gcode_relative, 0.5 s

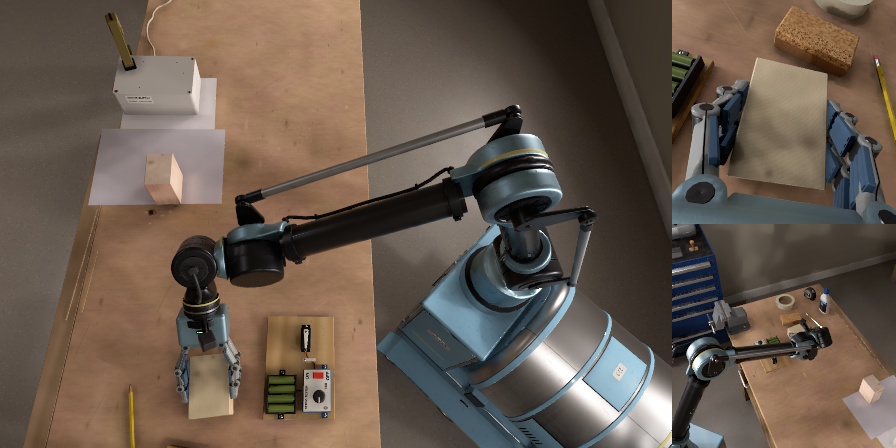R 559 727 37, -59 50 -64, 65 76 0, 75. Camera 409 657 938, 22 -35 -91, -71 -70 9

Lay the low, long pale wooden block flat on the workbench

G91 G1 X10.6 Y-37.7 Z66.7 A-0.2 B-0.1 C-6.2 S64.9
